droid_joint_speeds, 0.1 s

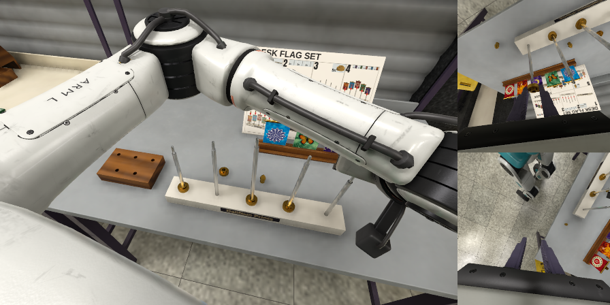R joints 133 81 -97 122 -64 115 -73, 300 -362 338, 0 1 -100, 87 50 0, 38. L joints 95 -2 -92 103 51 -97 102, 478 -91 241, 70 -2 -72, 3 100 1, 29. Torso joints 351. Base. Head 25 48. Camera 141 33 559, 61 28 -74, 42 -91 0

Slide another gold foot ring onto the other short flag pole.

[0.00, 0.01, 0.00, 0.00, 0.00, 0.00, 0.00, 0.70, -0.04, -0.01, -0.04, 0.00, -0.04, 0.02, 0.03, 0.99, 0.000, 0.000, 0.000, 0.00, 0.00, 0.00]
